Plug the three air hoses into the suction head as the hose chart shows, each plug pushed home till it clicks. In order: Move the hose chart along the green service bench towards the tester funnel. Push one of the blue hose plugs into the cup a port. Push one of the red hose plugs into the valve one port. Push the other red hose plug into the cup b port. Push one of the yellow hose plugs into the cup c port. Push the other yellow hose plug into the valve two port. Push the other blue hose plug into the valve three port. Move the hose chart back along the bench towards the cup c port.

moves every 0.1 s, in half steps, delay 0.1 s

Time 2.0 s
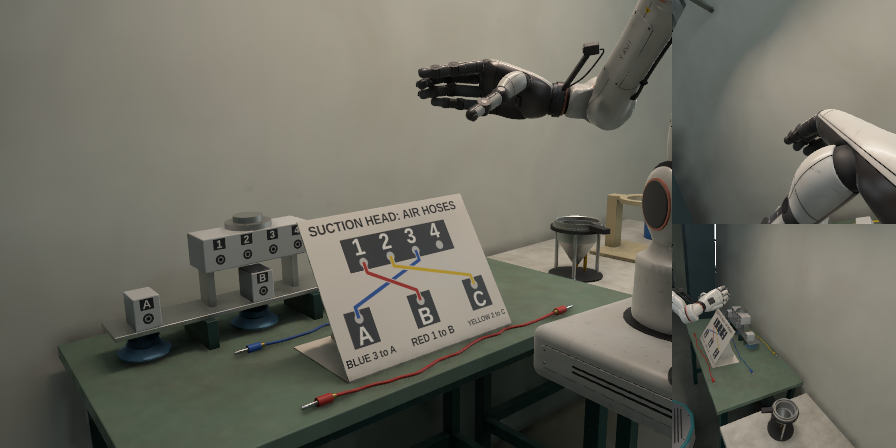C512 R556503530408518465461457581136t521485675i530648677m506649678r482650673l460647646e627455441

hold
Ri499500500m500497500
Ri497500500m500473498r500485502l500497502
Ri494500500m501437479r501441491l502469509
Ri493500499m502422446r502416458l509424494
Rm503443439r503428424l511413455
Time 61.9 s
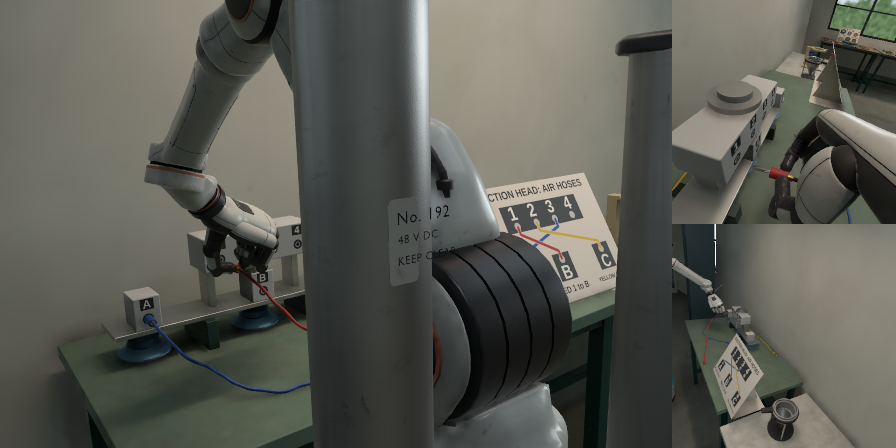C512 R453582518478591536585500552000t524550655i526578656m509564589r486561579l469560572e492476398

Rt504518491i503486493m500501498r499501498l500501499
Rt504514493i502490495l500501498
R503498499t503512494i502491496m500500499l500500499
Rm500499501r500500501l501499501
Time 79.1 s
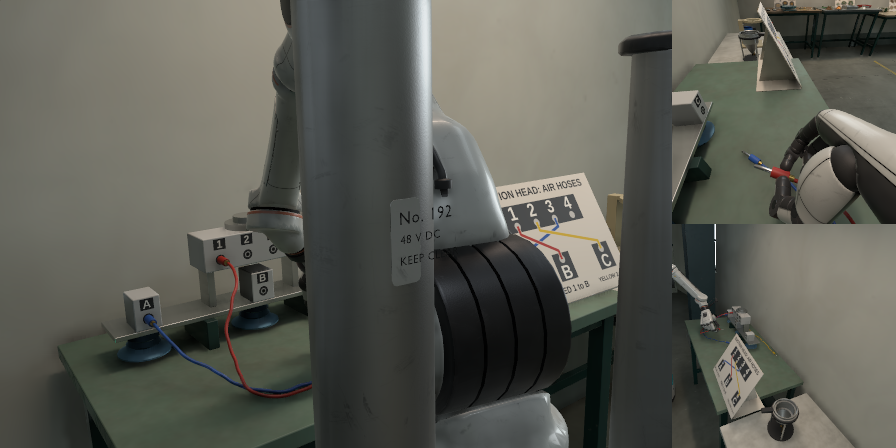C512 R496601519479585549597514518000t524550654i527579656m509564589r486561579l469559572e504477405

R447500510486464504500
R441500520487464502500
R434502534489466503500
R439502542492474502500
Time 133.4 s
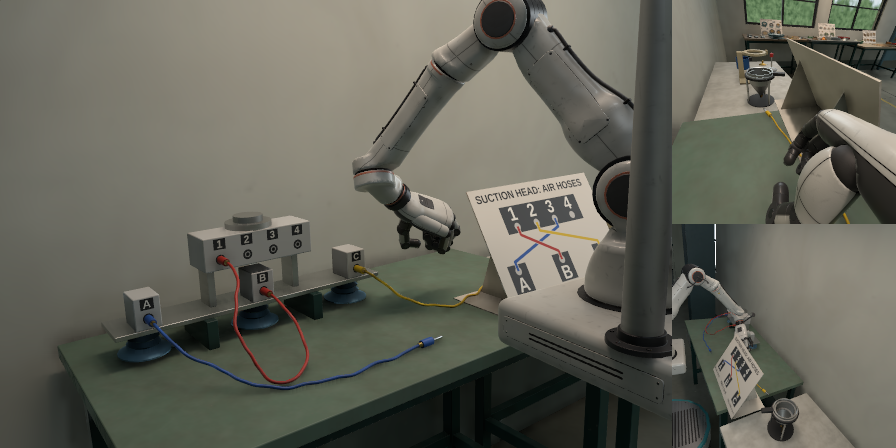C512 R557595601503586552600498497015t524541655i524593656m509562605r486557594l470555585e580474513

R576490545512532495500
R577492543509534496500
R583494545506536497500
R585496541504534497500
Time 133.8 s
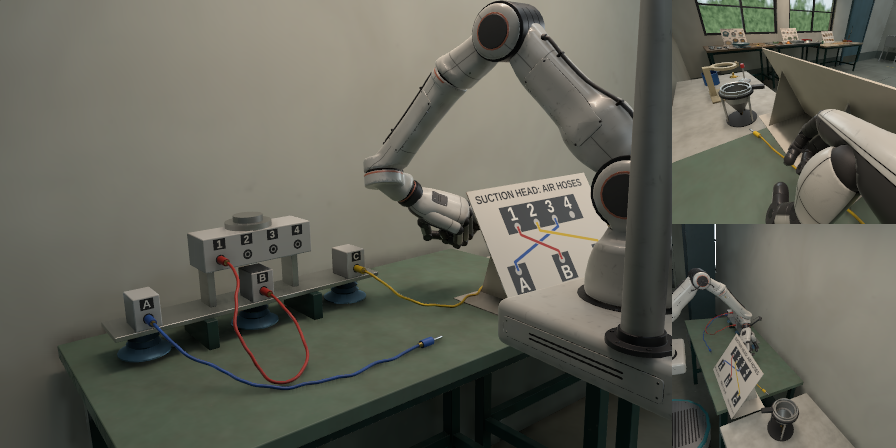C512 R574593611519582554596497472015t524541655i524593656m509562605r486557594l470555585e581478521

R592498540503532499500
R591502538499530502500
R594508532495528504500
R596512529494526506500
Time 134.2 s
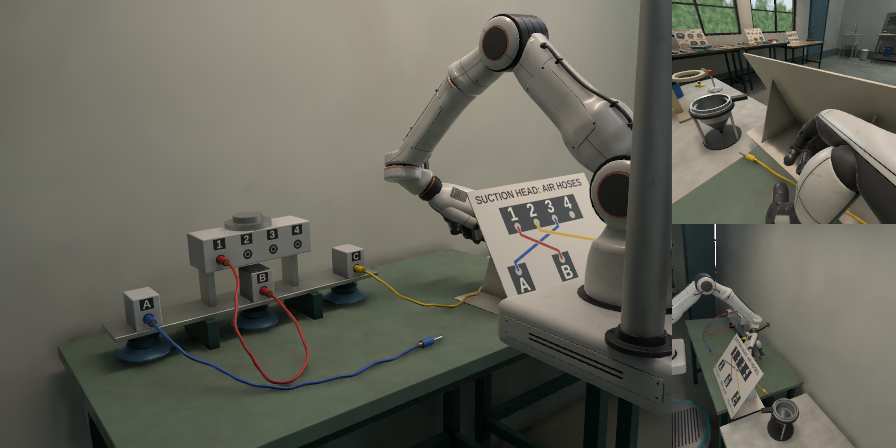C512 R594594620530582548587497450015t524541655i524593656m509562605r486557594l470555585e586482531

R593520525494522508500
R593530525493520510500
R583544527493516510500
R570554526494512506500
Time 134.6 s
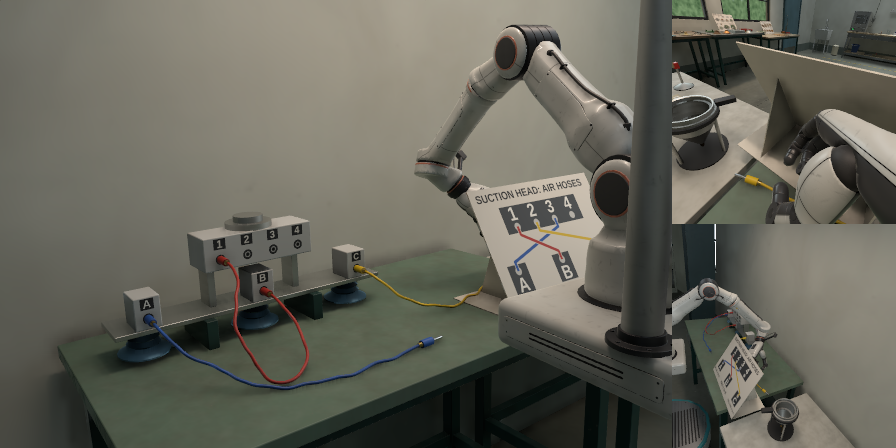C512 R614600625532587538577499437015t524541655i524593656m509562605r486557594l470555585e595486540

R547554523498506504500
R525544516
R510522507
hold
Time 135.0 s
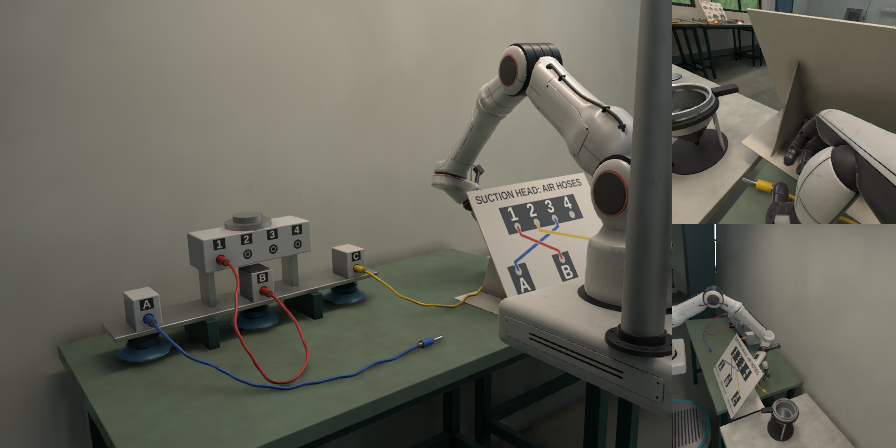C512 R623611630531588535574500433015t524541655i524593656m509562605r486557594l470555585e600493548

hold
hold
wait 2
R498498499
R496498498
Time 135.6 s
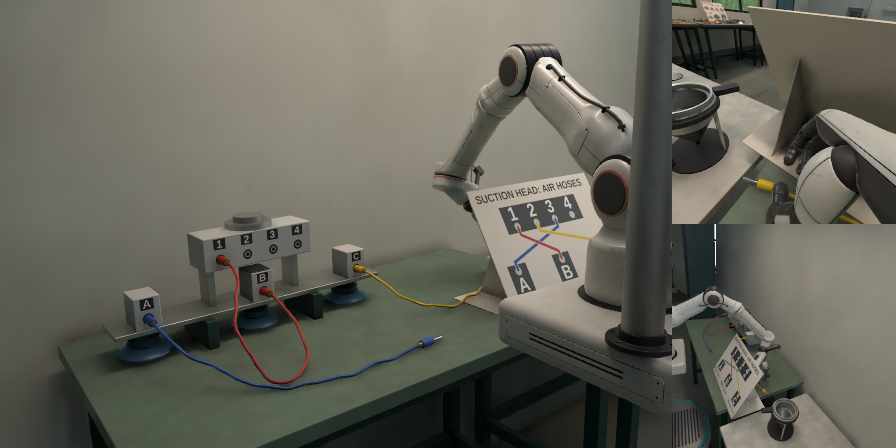C512 R623611630531588535575500434015t524541655i524593656m509562605r486557594l470555585e600494548

hold
hold
hold
R506508501499498502500
R511516506
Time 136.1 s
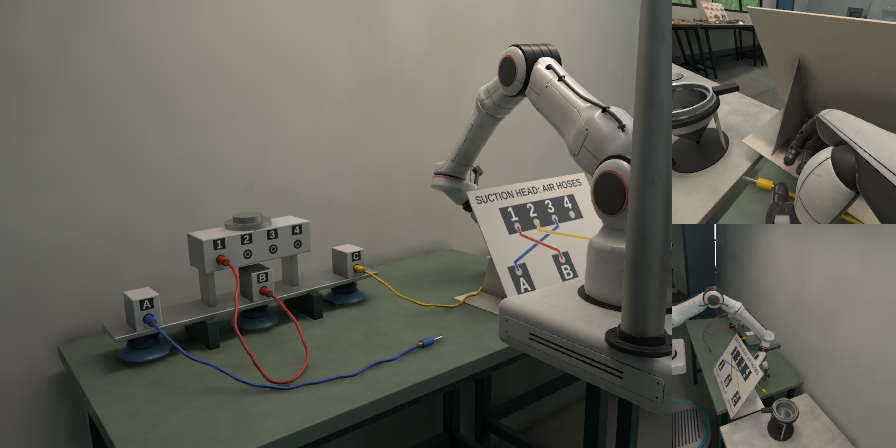C512 R623611630531588535575500434015t524541655i524593656m509562605r486557594l470555585e599494548

R515524510496496503500
R516528513495494504500
R517534511495494504500
R514534508498496504500
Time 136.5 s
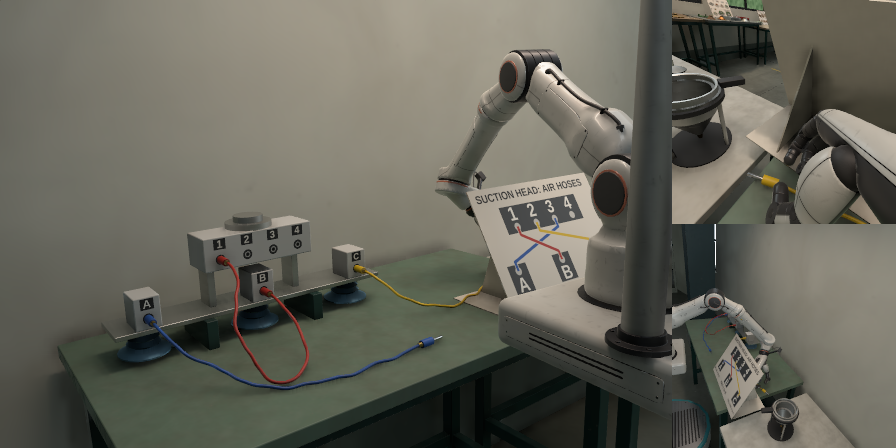C512 R625616632528590534577500436015t524541655i524593656m509562605r486557594l470555585e601497550

R509530505499496502500
R505524503
R502516501
R501510498
